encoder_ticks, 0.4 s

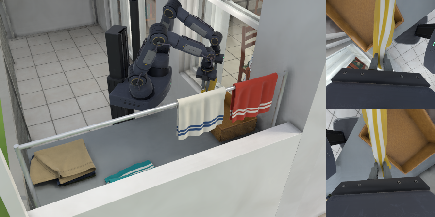R joints -19 28 1 98 -22 63 122, 449 -109 1049, -1 0 -100, 100 0 -1, 13. L joints -61 43 -59 97 18 62 -89, 449 93 1051, 0 0 -100, -100 -1 0, 14. Torso joints 568. Base. Camera 764 -1737 2143, -27 75 -60, 94 33 0
1829,2371,2059,3160,1800,2765,3435,13,1352,2538,1379,3153,2256,2757,1033,14,568,0,0,2048

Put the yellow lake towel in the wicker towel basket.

1842,2391,2063,3124,1795,2774,3387,7,1353,2552,1374,3137,2265,2763,1066,7,568,0,0,2048
